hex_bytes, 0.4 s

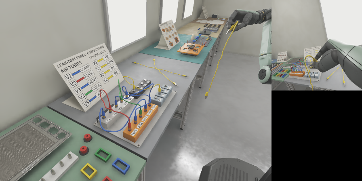R 504 163 846, -66 51 -55, -74 -35 57, 0, tips 19 42 148, 22 67 150, 9 54 75, -14 52 67. Base. Camera 1410, -1 55 84, 100 2 0

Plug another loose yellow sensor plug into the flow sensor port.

72B6B6B2175E84B877FFF800800800800800800800800800800800800800800800
